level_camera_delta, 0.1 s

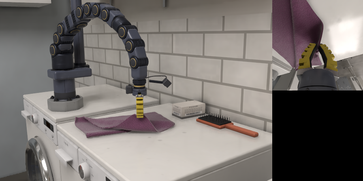R 7 275 971, 0 100 1, -2 1 -100, 4. Camera 353, 0 20 98, 100 2 0

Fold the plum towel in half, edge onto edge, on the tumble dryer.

R508473526500504500502
